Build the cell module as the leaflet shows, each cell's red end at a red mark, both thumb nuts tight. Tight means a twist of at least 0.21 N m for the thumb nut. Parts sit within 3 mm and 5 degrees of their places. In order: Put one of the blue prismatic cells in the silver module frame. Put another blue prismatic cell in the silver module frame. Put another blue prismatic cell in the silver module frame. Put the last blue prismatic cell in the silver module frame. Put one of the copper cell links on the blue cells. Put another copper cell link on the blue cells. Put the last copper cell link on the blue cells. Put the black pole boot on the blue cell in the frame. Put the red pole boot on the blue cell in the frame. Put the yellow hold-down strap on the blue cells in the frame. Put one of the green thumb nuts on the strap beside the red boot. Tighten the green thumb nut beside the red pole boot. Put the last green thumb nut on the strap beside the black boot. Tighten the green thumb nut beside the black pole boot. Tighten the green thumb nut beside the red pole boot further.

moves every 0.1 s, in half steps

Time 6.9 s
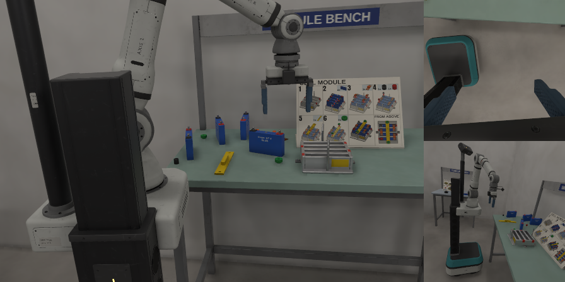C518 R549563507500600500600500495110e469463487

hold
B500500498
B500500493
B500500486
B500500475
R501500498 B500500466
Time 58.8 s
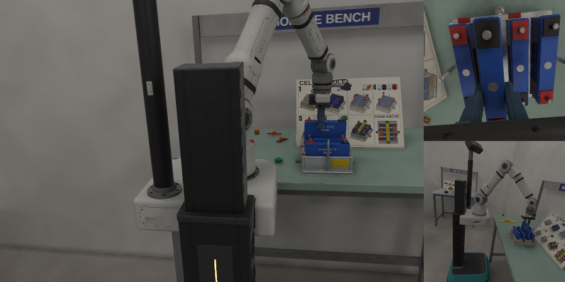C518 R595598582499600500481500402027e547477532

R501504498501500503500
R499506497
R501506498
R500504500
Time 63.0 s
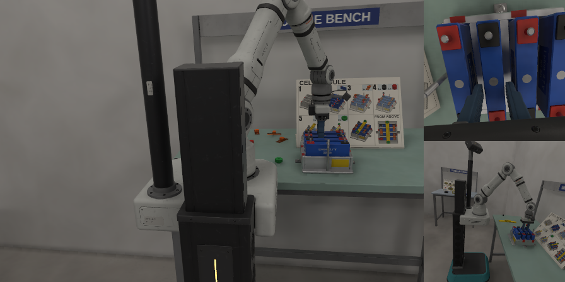C518 R595606582501600500481500402031e550480535

R493404510
R484428528
R472466551500500500513
R457502580500502500500
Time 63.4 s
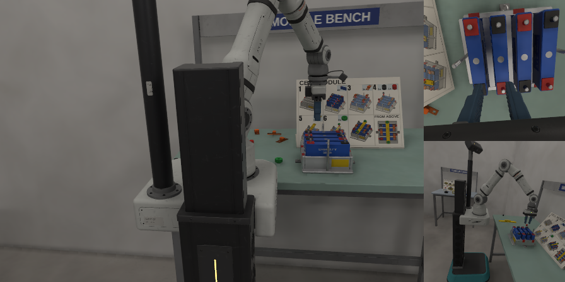C518 R592591588501600500481500402031e543475532

R446526596
R440538605
R441538607502502501500
R441536607
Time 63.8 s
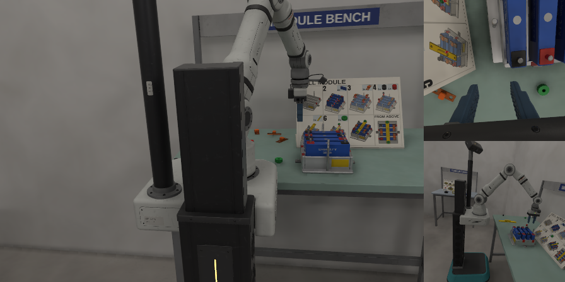C518 R579597610501600499479500402044e540483546

R442536608502502501500
R446538611
R453538614502502501500
R464538616
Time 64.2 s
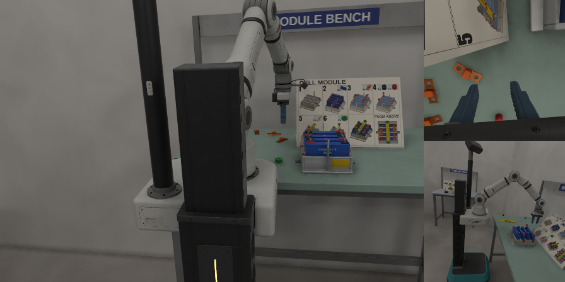C518 R568605634500600499478499402044e537495562

R477538618503502499500
R491538622
R501536619502502501500
R505532605502502501500
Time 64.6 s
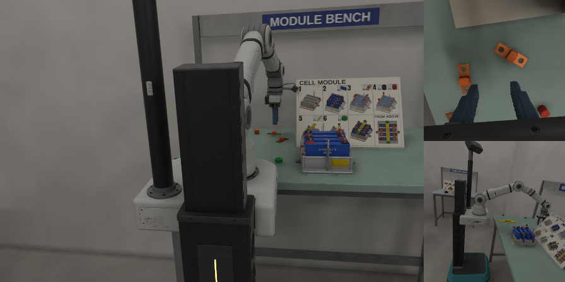C518 R565613659500600499477499403044e537519578

R505528584
R505526549
R502526521
R503514507
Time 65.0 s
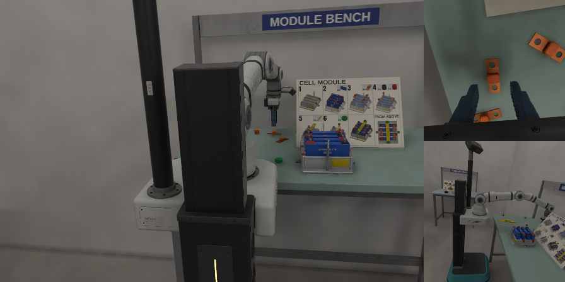C518 R566619671500600500476500403044e538539585

hold
hold
R501520498500502500500
R503540499
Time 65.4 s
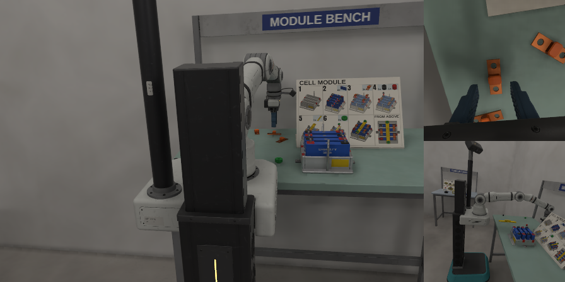C518 R566621672500600500476500403044e538540585

R503550499
R500542500500500500460
R500524500500500500460
R500508500501500498460
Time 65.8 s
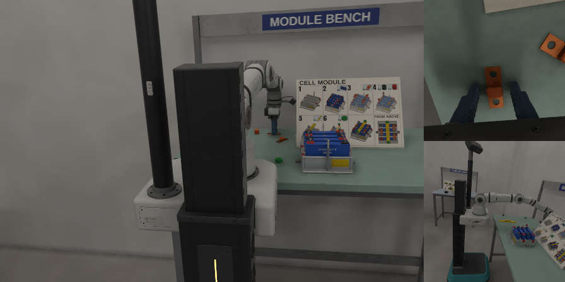C518 R566630672500600500476500403038e538546586

R501502498500500500462
hold
hold
R500500500
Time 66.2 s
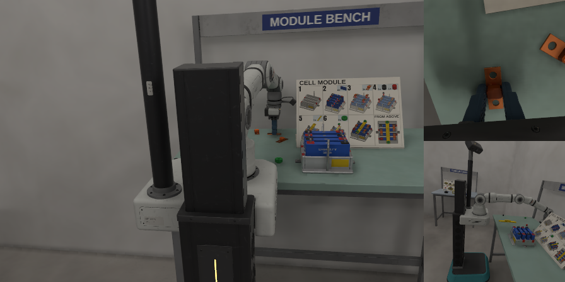C518 R566630672500600500476500403021e538546586

hold
hold
R500478500
R499458494500498500500
R500448468501488498500
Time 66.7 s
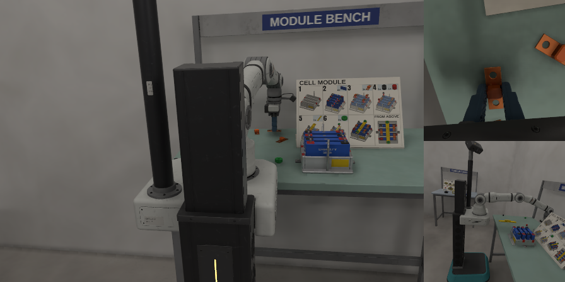C518 R566625671500600500477500403021e538543586

R501448438500474500500
R501448406500462500500
R502454385500454500500
R501456375499452502500
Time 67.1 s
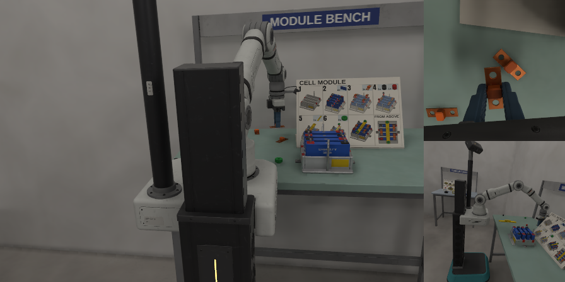C518 R566614649501600501507501400021e538513575

R502456373497450501500
R513456378497448501500
R524454381497446501500
R540454385497444501500
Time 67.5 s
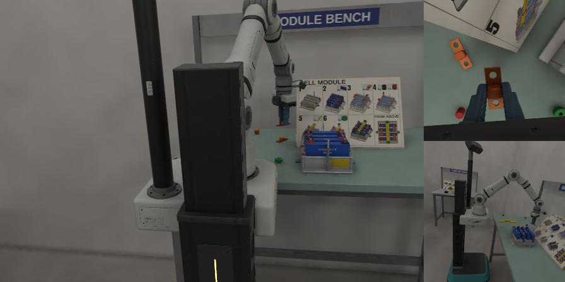C518 R570605623500600501545501410021e538491558

R556454390498444499500
R571454401498444499500
R582456409498444499500
R594456419497446501500
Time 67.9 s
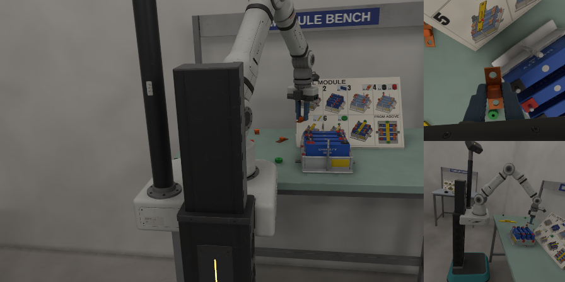C518 R585595602500600501577500436021e541481543

R603456428497448501500
R608460431498450499500
R604470433498452499500
R587498444498458499500
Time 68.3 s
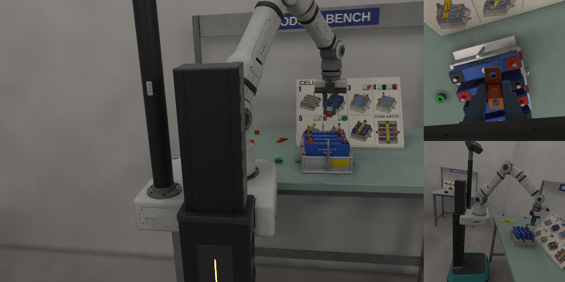C518 R607588587500600501595500469021e549479533

R567528459498468499500
R539548478498482499500
R516552491
R504534498501498498500
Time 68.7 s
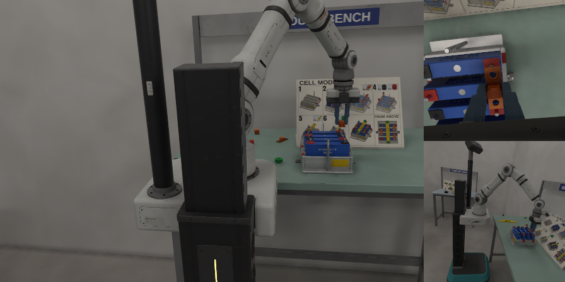C518 R614597582500600500598500480021e557484534

hold
hold
hold
hold
R499502502500502500500
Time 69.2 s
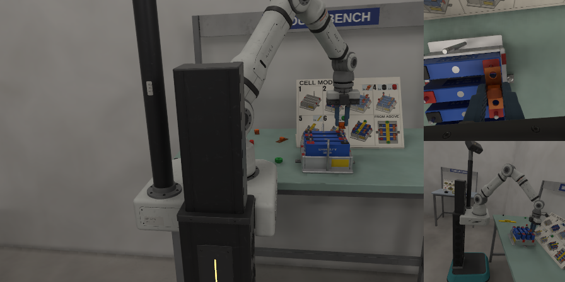C518 R614598582501600500598500480021e557484534

R498506503
R498508503
R499508502
R499508502500502500500
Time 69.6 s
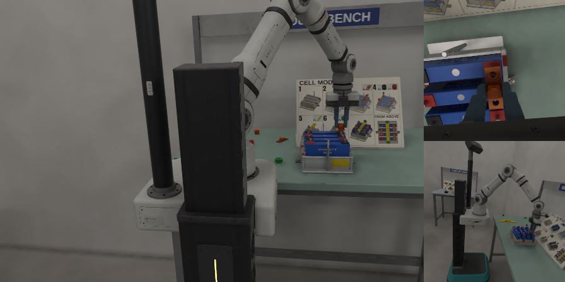C518 R614600583501600500598499479021e558485535

R499510502
R500510500
R500510500
R500510500
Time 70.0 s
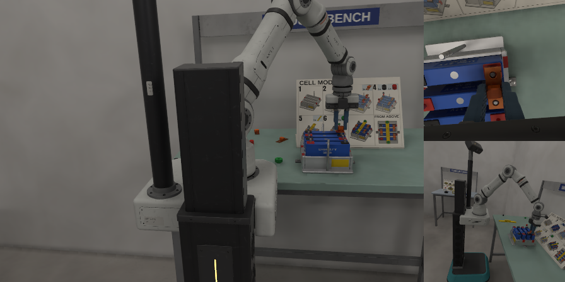C518 R614602583501600500598500479021e558486536

R500510500
R500508500
R500508500
R500510500
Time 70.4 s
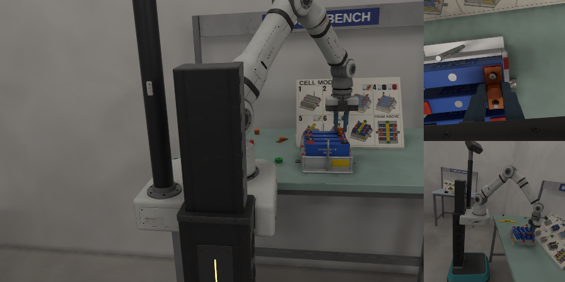C518 R614604583501600500598499479021e559487536

R500510500
hold
hold
R500500500
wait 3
R500500500500500500515
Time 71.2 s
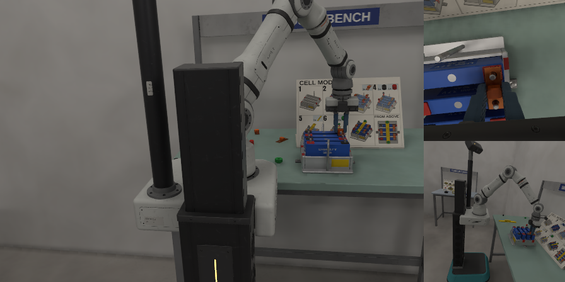C518 R614604583501600500598499479021e559487537

R500500500500500500509
hold
hold
R500490500
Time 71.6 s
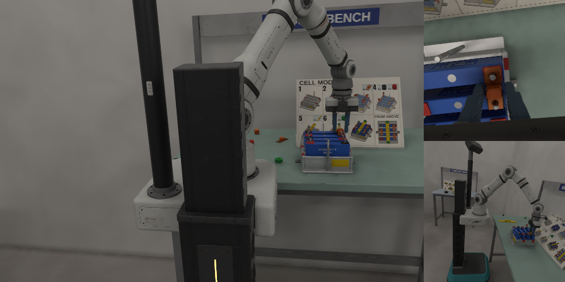C518 R614604583501600500598500479030e559487537

R500466500
R497440505
R485420514501504498500
R467428531502510497500
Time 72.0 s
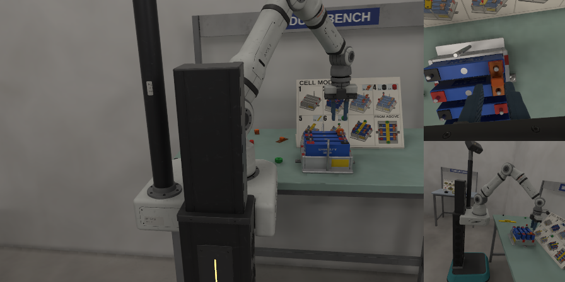C518 R612591585502600501597499476030e555482534

R442464552505518496500
R422504570505524496514
R415528582508528496500
R412540585508528496500
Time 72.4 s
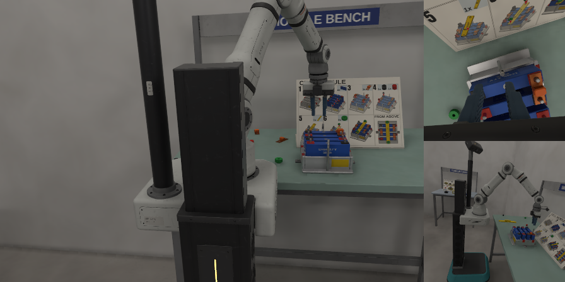C518 R598591599505600504592497461030e546480538

R412544585508528496500
R413546588511528495500
R416546590511528495500
R425546594511528498500
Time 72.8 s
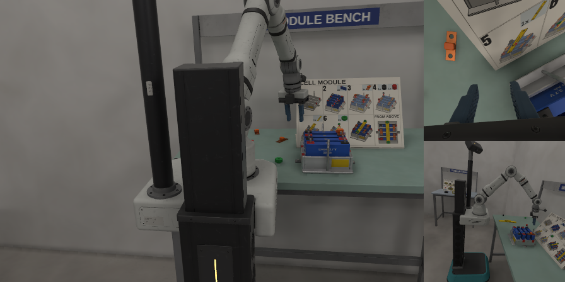C518 R579601618510599509582496443044e539484550

R436544600511528498500
R455542600509524497500
R484542594508518498500
R505546574507512500500
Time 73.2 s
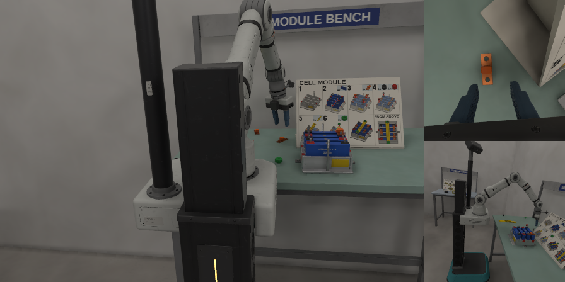C518 R570612641514598513569500428044e535496564

R512550542506508499500
R506544516
R502522504
hold
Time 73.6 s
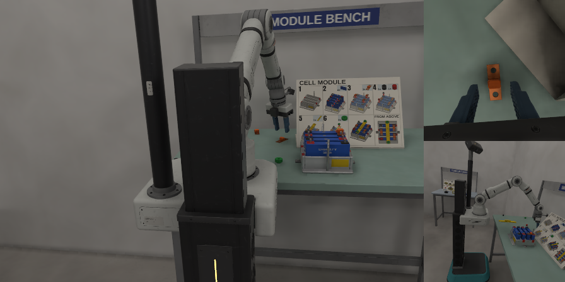C518 R571619645515598514568500426044e536503569

R503498499
hold
hold
R500520500
R500540500
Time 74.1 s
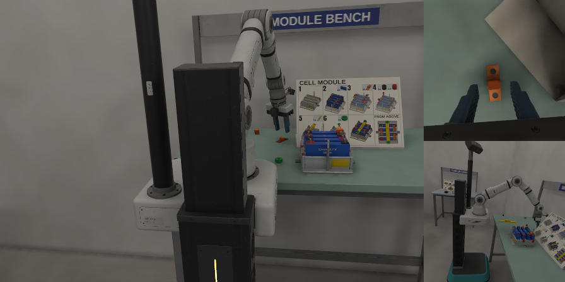C518 R571620645515598515568501426044e537504570

R499550502
R499544502500500500460
R500526500500500500460
R500510500500500500460
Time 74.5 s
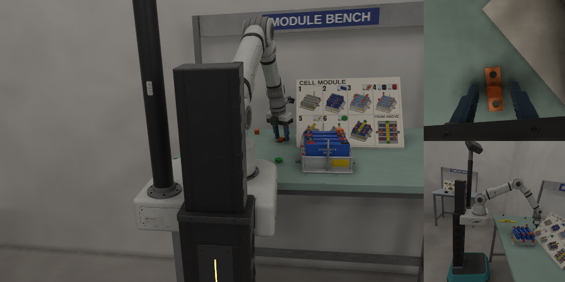C518 R571629646515598514568500426039e538509573

R500500500500500500461
hold
hold
hold
hold
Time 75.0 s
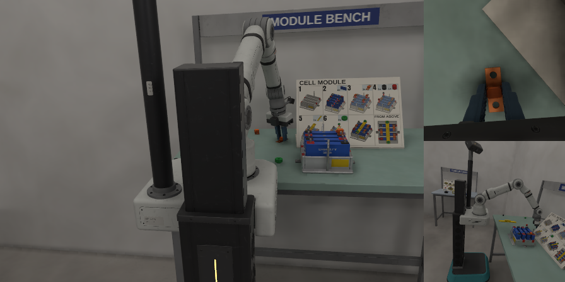C518 R571630646515598514568500426021e538510573

R500472500
R499442497
R497410491500498500500
R495394482
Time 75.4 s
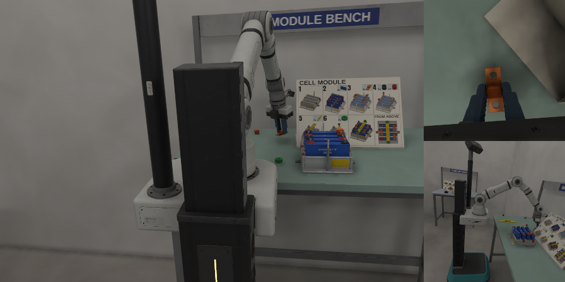C518 R570618645515598515568500427021e536503569

R487404462499494502500
R484428438499490502500
R497454416497484501500
R515468401497480501500
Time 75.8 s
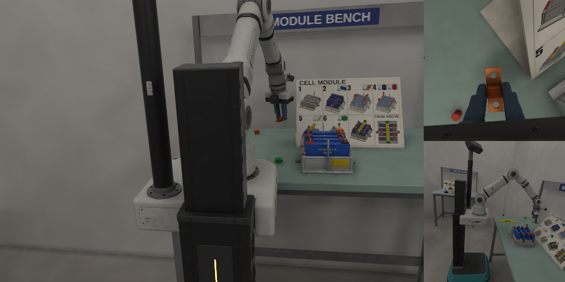C518 R568602633514598515573500432021e533487556

R533474392499478502500
R549474390500476500500
R559474393500476500500
R565476394497476501500
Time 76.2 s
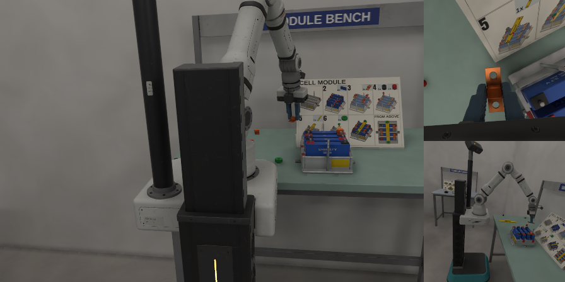C518 R578596609510598518584501446021e536477540

R569474397497474501500
R570472398498474499500
R572470399500476500500
R573470397500476500500
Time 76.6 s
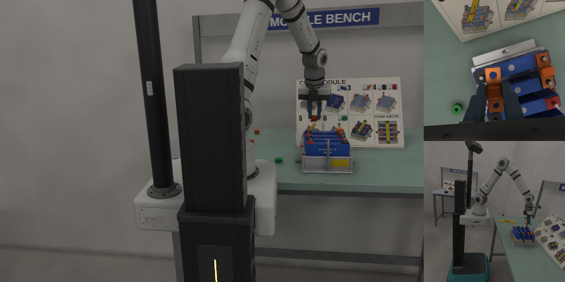C518 R593591587507598519593501463021e541472526

R573474397500474500500
R568484401499476497500
R555510419499480497500
R541536441500484500500
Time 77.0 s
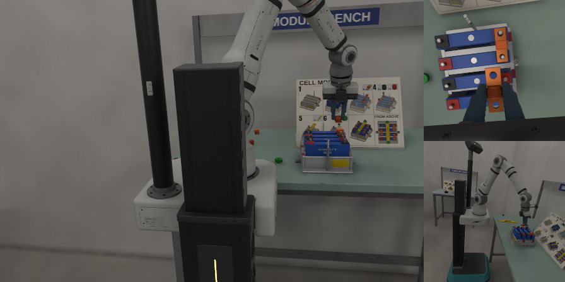C518 R607588566504598521598501479021e545470516

R526552469
R511552488498498499500
R501532498
hold
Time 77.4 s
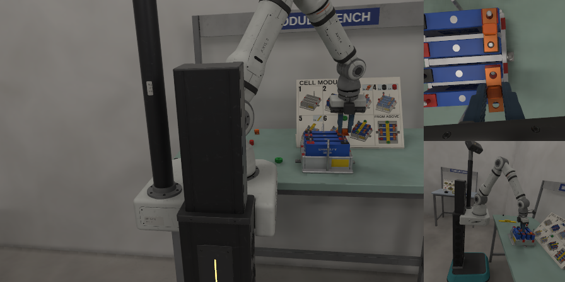C518 R610598562503598520599500483021e552474518

hold
hold
R500502500
R498504499
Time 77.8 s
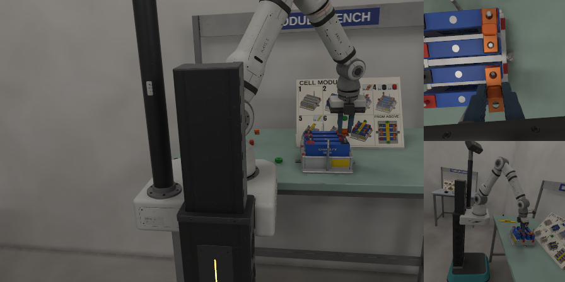C518 R610598562503598520599500483021e552474518

R498506499
R497506501
R499508502
R500508500
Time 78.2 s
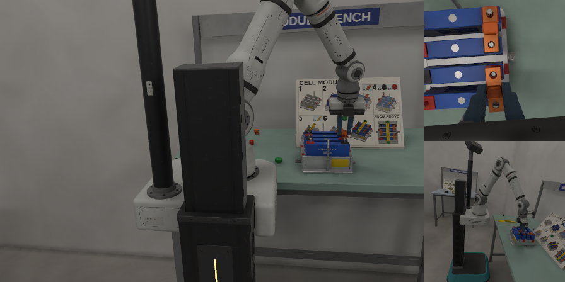C518 R610600562503598520599500483021e553475518

R500508500
R500508500
R500510500
R500510500
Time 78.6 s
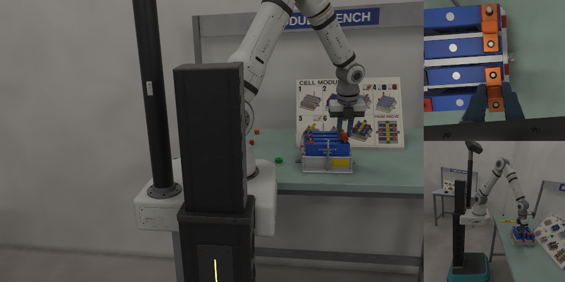C518 R610602562503598520599500483021e554476519

R498508499
R498508499
R500510500
R500510500
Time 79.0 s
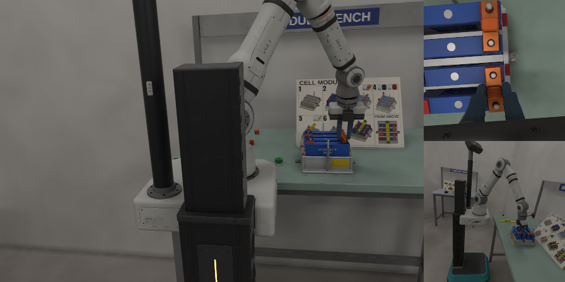C518 R610604562503598520599500483021e555476520

R500506500
hold
hold
R500502500503498499500
R502502504507498500500
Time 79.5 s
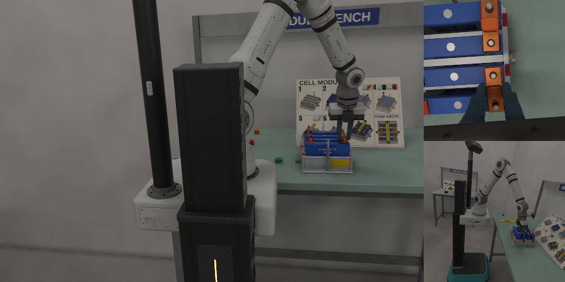C518 R610604562503598521599500484021e555477520

R502504504
R502508504504500501500
R502512504
R502514504
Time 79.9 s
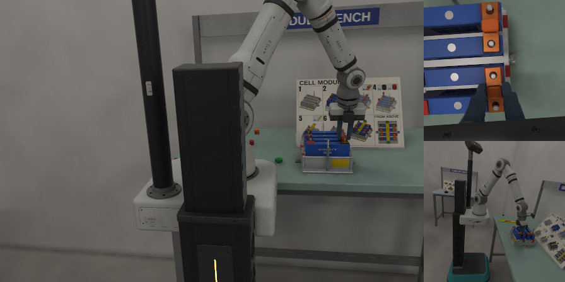C518 R610604562503597523599501484021e556477519

R502514504
hold
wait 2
R503516507504498501500
R503514507506498499500
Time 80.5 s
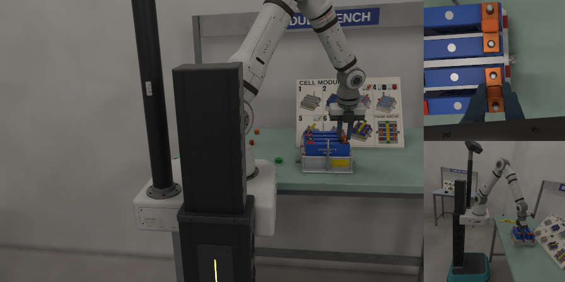C518 R610604562503597524599501484021e556477519

R503512507
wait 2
R503510507
R503506507
R503500507
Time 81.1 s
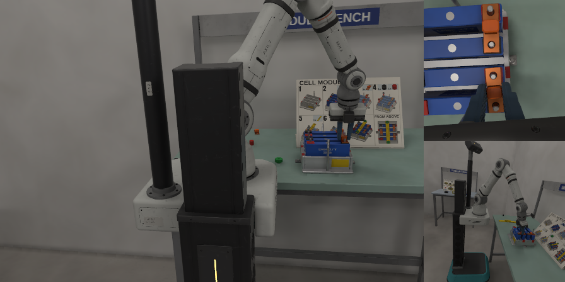C518 R610604562503597525599501485021e556477519

R503496507
R503492507
R501488506
R501486506
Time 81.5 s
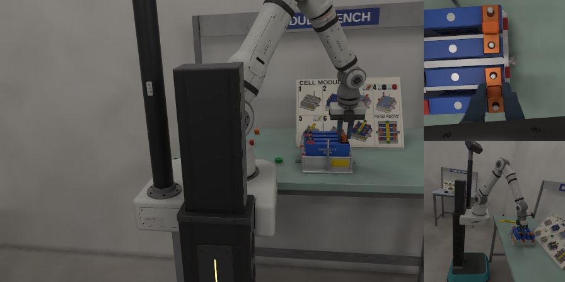C518 R610603562503597525599501485021e555476518

R501486506
R501488506
R503488507
R502490504503500499500
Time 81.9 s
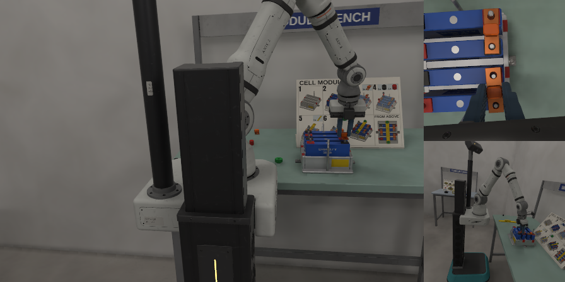C518 R610601563503597526599501485021e554475518

R500494500503500499500
R499500497503500499500
R499506497
R500510500
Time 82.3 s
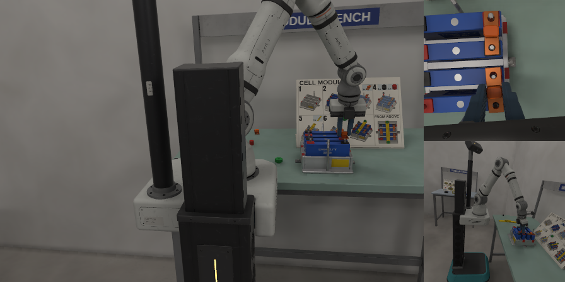C518 R610601562503596527599501485021e554475517

R500510500
R501512503
R501514503
R501512503
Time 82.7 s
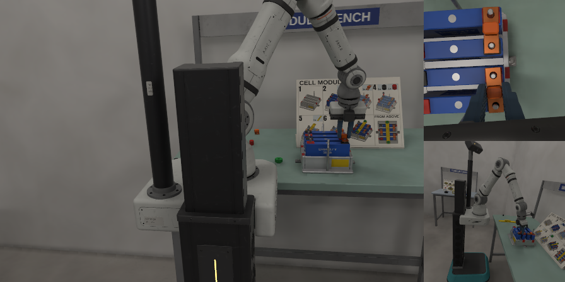C518 R610603562503596527599501485021e555476518

R501510503
R501510503
R501512503
hold
